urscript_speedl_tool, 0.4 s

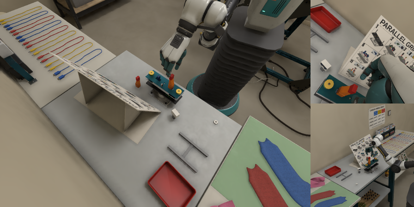R 79 428 398, 0 100 0, -65 0 -76, 22, tips 15 21 124, 15 73 125, 7 44 74, -10 40 66, -22 39 59. Base. Camera 630, 2 87 50, 100 -2 0

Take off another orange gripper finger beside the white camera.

speedl(in_tool([0.002, 0.000, 0.020, -0.01, 0.01, 0.01]), a=5)
rq_move(207)
set_thumb([-0.001, 0.012, -0.001])
set_index([-0.001, -0.013, -0.001])
set_middle([0.000, 0.000, 0.000])
set_ring([0.000, 0.000, 0.000])
set_little([0.000, 0.000, 0.000])
set_base([0.000, 0.000, 0.000])
